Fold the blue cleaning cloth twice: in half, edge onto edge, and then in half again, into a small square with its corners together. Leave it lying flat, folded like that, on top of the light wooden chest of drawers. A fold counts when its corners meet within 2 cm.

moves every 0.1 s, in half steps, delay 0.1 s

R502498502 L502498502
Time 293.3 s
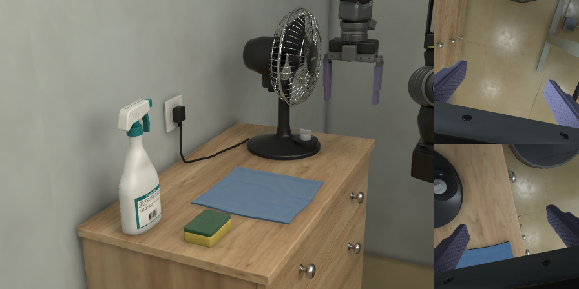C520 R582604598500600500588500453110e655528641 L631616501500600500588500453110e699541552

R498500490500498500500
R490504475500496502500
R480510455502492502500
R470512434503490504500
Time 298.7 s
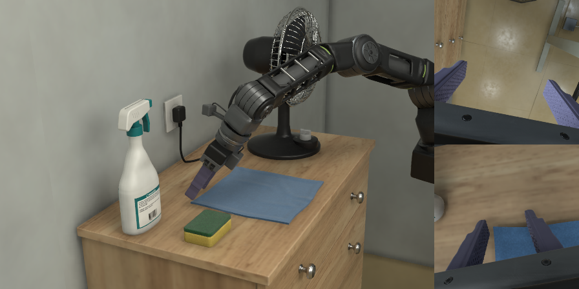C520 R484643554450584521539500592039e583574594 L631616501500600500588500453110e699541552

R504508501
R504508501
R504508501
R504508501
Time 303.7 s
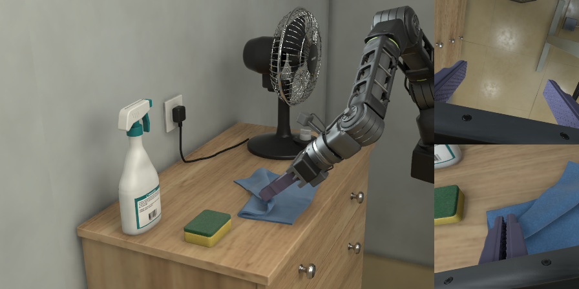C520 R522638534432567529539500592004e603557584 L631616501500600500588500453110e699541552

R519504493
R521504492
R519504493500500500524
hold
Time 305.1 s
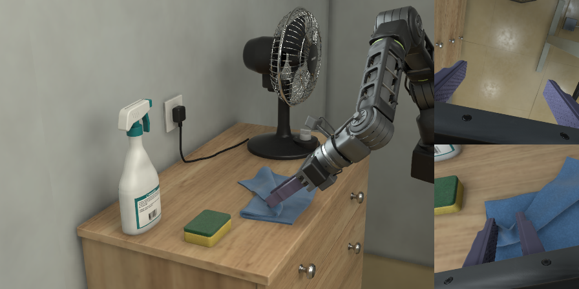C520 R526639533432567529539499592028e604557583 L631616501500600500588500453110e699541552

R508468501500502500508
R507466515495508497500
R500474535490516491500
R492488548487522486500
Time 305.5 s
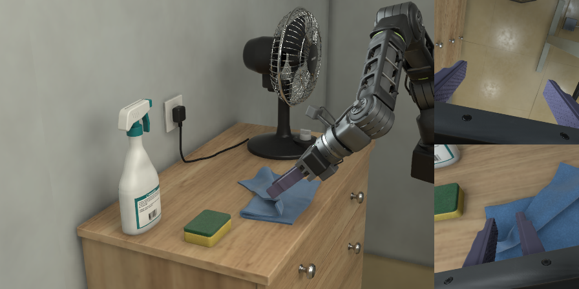C520 R526633537437572531546502589028e604554586 L631616501500600500588500453110e699541552

R489502555485524484500
R487508557485526484500
R487508557485526484500
R487506557485526484500
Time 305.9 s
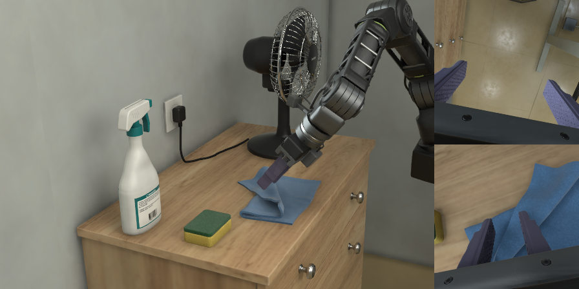C520 R523635549453582533563505577036e600552593 L631616501500600500588500453110e699541552

R489506557485526484500
R489506557485526484500
R489508557485526482500
R487506555485526484500
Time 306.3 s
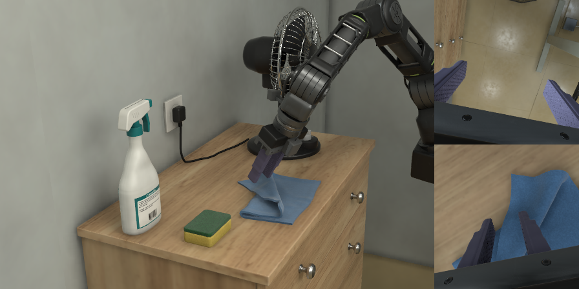C520 R520637562471590531578504563036e595552600 L631616501500600500588500453110e699541552

R489506553485524484500
R492504546485522486500
R495502539488518490500
R495500529493514493500
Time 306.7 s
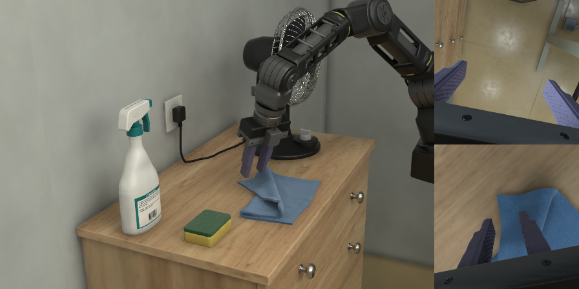C520 R517638570483595526586502551036e592552606 L631616501500600500588500453110e699541552

R497500519495510495500
R502500510497504496500
hold
R502498502
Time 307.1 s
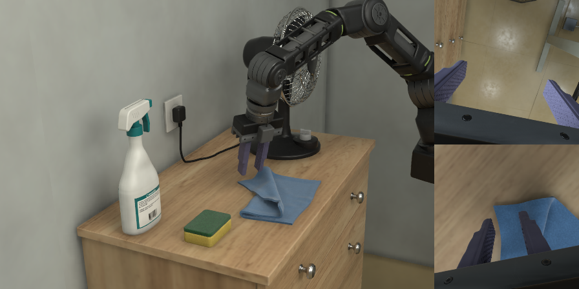C520 R517638573487596524588500547036e591553607 L631616501500600500588500453110e699541552

hold
R502500502
R502510510
R501522520500498500500
R500528524500496500500
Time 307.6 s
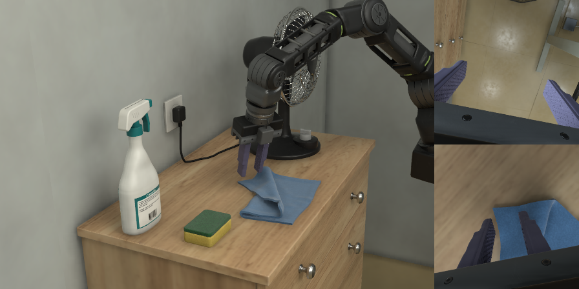C520 R516642575486596524588500548036e590553608 L631616501500600500588500453110e699541552

R500528522500496500500
R502522514
R503516506
hold
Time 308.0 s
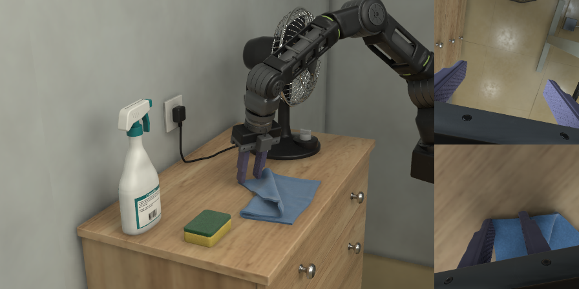C520 R516647578486596524587500549036e590553609 L631616501500600500588500453110e699541552

hold
R502502500500500500490
R502502500500500500490
R502500502500500500490
R502500502500500500490
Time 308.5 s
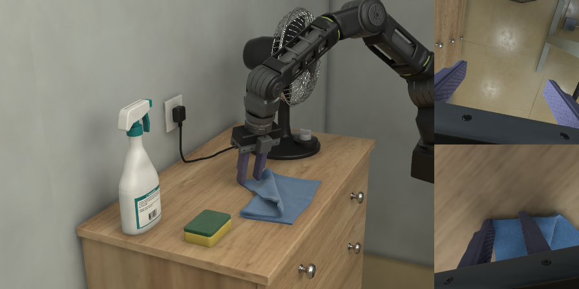C520 R516647578486596524587500549026e590554609 L631616501500600500588500453110e699541552

R504500499500500500490
R504502499500500500490
R504502501500500500490
hold
R502500500500500500490
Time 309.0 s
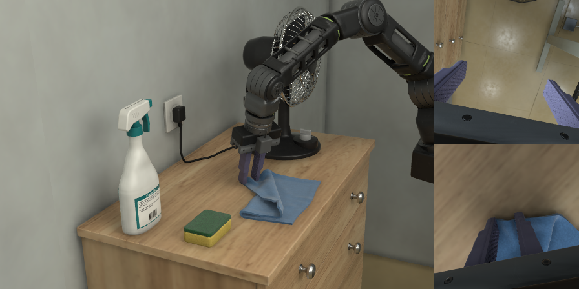C520 R516647578486596524587500549017e590553609 L631616501500600500588500453110e699541552

R502500500500500500492
R504502501500500500494
R504500501500500500495
hold
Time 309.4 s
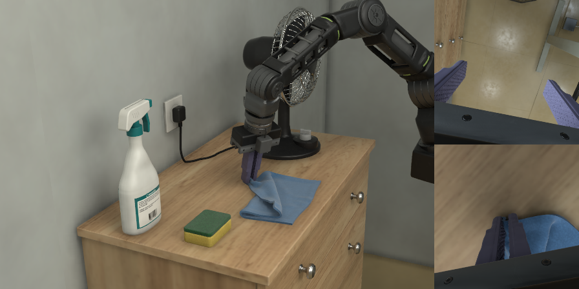C520 R516647578487596524587500549008e590554609 L631616501500600500588500453110e699541552

hold
hold
R506492501499506504500
R510482500497512509500
R514468500496518513500
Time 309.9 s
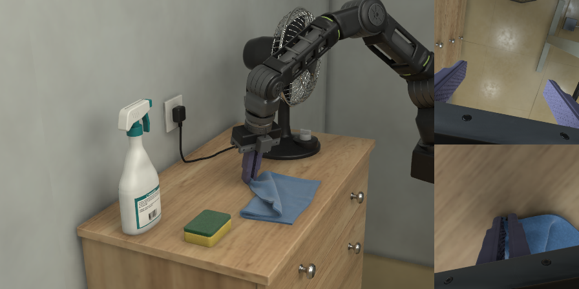C520 R517645578485596524589503545008e591552610 L631616501500600500588500453110e699541552

R520458501495522517500
R529456501493526519500
R537456502493528519500
R544460498493526519500
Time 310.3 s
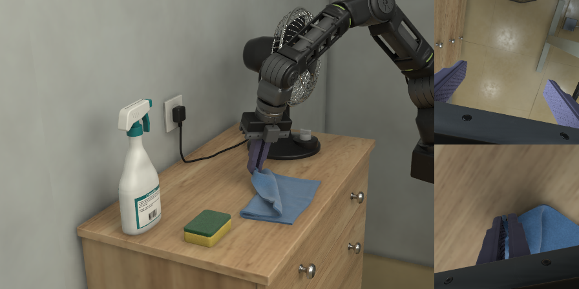C520 R521638578477595523594516530008e599543615 L631616501500600500588500453110e699541552

R551466499493526519500
R555474499493528519500
R555482499493528519500
R554490497493528519500
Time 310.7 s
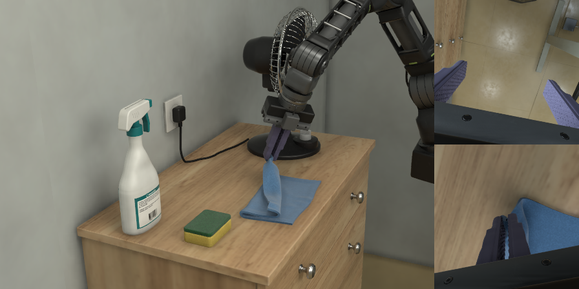C520 R532631577467592523594532509007e607537621 L631616501500600500588500453110e699541552

R552498497493528519500
R549508500493528519500
R544516498493528519500
R536522498495528519500
